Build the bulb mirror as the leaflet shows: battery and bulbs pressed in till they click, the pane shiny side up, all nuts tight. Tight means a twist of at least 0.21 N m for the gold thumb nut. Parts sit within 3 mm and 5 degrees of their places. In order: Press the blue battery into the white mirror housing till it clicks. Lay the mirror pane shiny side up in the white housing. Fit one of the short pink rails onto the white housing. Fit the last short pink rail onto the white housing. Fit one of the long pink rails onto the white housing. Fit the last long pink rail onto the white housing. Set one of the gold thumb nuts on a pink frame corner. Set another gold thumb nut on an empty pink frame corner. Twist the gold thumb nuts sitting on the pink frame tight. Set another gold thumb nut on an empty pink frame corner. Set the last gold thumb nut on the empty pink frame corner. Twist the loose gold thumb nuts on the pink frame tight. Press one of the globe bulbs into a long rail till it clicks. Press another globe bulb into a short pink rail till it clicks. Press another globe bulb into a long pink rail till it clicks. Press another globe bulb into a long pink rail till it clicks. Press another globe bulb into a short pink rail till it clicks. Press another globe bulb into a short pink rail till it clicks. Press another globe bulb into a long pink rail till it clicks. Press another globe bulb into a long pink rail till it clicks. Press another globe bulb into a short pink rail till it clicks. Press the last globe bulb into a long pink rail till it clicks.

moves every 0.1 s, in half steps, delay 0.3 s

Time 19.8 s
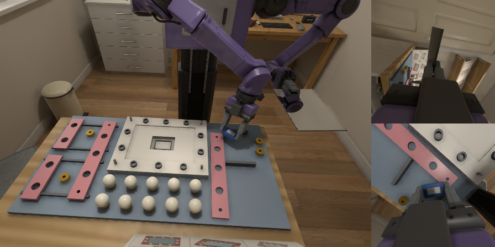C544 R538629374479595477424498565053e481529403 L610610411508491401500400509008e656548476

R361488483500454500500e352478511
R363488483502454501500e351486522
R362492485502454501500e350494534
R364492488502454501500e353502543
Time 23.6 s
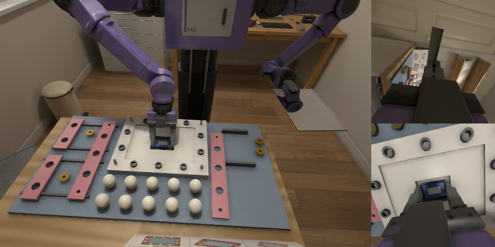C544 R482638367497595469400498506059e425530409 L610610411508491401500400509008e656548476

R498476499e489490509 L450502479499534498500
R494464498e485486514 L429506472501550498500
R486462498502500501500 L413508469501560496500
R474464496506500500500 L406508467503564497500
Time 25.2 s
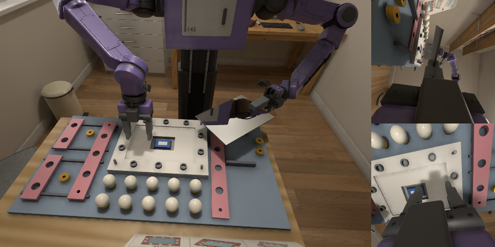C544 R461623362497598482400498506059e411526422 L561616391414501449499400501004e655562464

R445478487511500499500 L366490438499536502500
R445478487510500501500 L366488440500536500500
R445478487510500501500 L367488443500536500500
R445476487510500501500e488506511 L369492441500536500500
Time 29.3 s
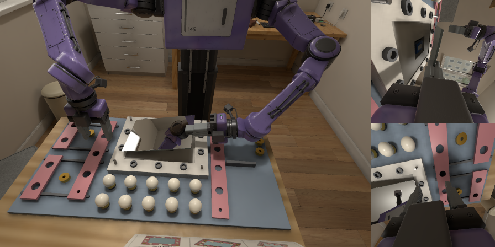C544 R434616356498600500400498506059e406529426 L503620366402520508480402506004e614570410

L506524495e494518505
L503520497500498494514e496508501
L498516499499500483513
L496516501499500470511
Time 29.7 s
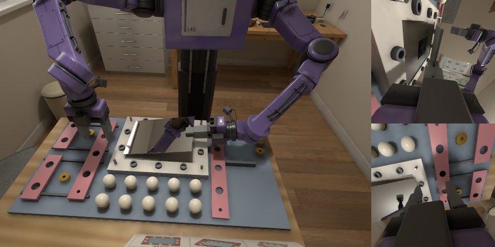C544 R434616356498600500400498506059e406529426 L504624366402520508480402500004e612572410

L491514501498500460500
L491512501498500453517
L493510502497500449500
L496510501497500447506
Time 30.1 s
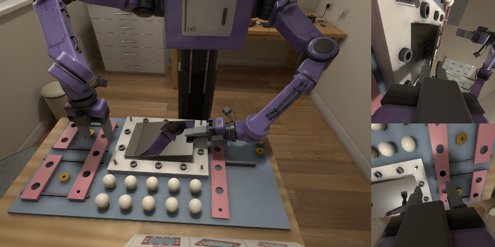C544 R434616356498600500400498506059e406529426 L504627365406532508468405501027e611568408

L496514501495500446500
L496516501495500446500
L502514501495500446500
L510508501497500447500
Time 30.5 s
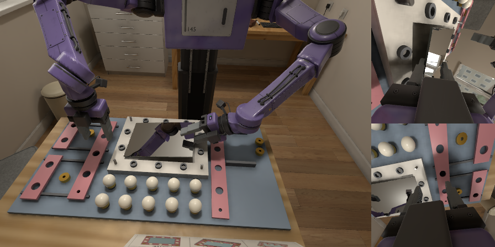C544 R434616356498600500400498506059e406529426 L503628366418557507443418502041e604551403

L517508499497500449500
L521506498498500453500
L520506498498500460500
L518504497497500468500
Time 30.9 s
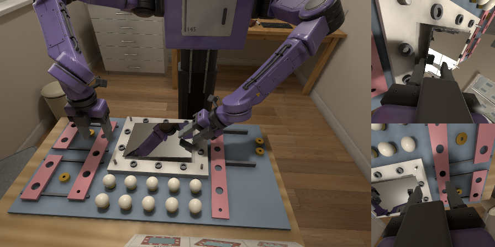C544 R434616356498600500400498506059e406529426 L504630366438578506422438503041e590535401

L513502498499500475500
L511502499499500483500
L509500499499500489500
L509500499
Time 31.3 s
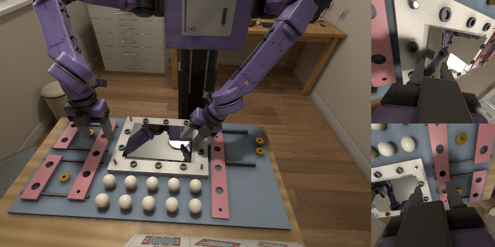C544 R434616356498600500400498506059e406529426 L507631366454589505411454504041e579527403

hold
hold
hold
hold
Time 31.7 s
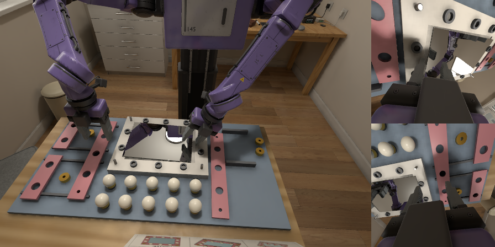C544 R434616356498600500400498506059e406529426 L508631365459591505409458504041e577525404

hold
hold
L502500501
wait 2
R509502517500492500463 L507484498501500498500
R517506534500480500500 L519470491499500496500
R528512559500466500500e473510534 L550460473499500491500
R534514575500458500500e469516539 L580462457496500484500
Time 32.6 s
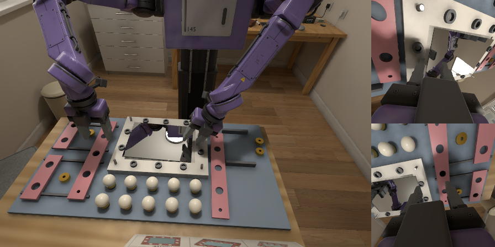C544 R434616356498600500400498505042e406529427 L508631365459591505409459504041e577525404

R541516586500452500500 L604466442496500480500
R542518588500450500500 L615470437496500478500
R544518589500448500500 L620470434496500478500
R543518591502448501500 L622468435496500478500
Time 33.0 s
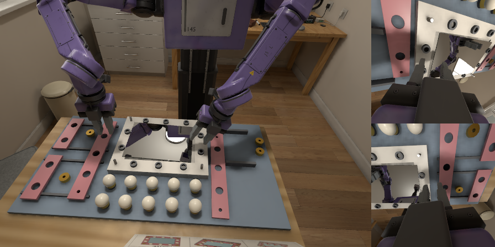C544 R439618367498600499401498484022e401531432 L519625360465594504406465504041e580520405

R543516591502448501500 L622466435495500475500
R542518590502450501500e476524537 L622464437495498475500
R535522578501456498500 L622466435495498475500
R527528561501464498500 L621468432496498478500
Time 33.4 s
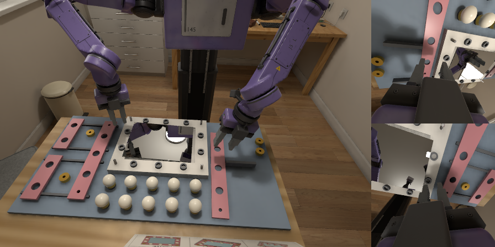C544 R445621380498600499410497457022e397533439 L538620349476597502403476505041e585517407

R516538538500474500500 L619472432496500478500e521516494
R508546521502482501500 L615478433496500478500e517522491
R504548507502488501500 L592494446496500480500e510526488
R501542504 L564508463496500484500
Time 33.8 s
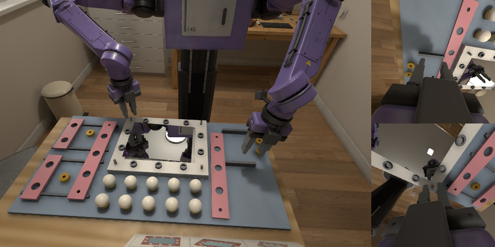C544 R450625391498600498422498438022e394537442 L557614339489599499401489504041e588517407

R499528502500496500500 L532514483
hold
hold
L500500500
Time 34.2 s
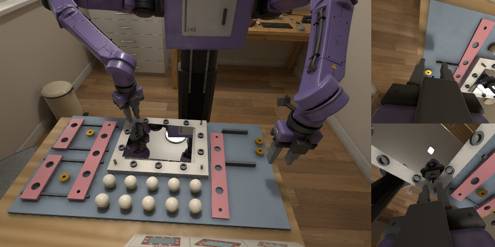C544 R450632392498600499425498434022e395538440 L570614332498600498400498505041e589521405

hold
hold
R501510498
R501520498
R501520498
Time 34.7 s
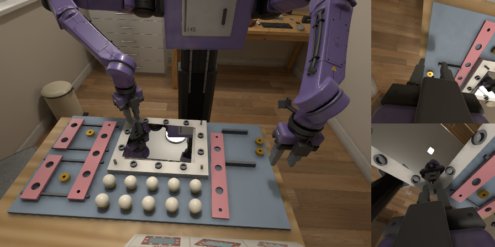C544 R450633392498600499425498434022e395538440 L571614332499600497400499505041e589522405

R503514497
R504506493
R507502492
R507500490
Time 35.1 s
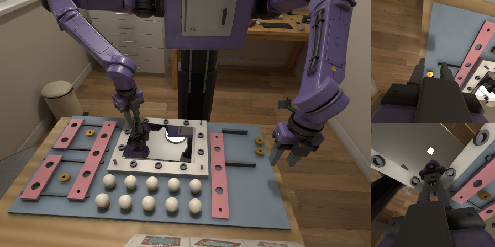C544 R450635392498600499425498433022e396538438 L570614332499600497400499505041e589522405

R510498488
R510498488
R509498490
R506494494
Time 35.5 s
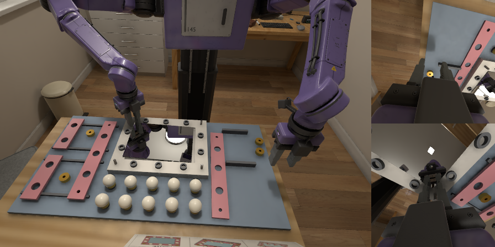C544 R451636390498600499425498434022e398537436 L570614332499600497400499505041e589522405

R501490498
R497484503
R494480505
R496482505
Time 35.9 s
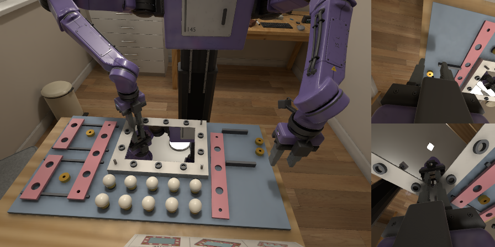C544 R453635389498600499425498434022e398537434 L570614332499600497400499505041e589522405

hold
hold
hold
hold
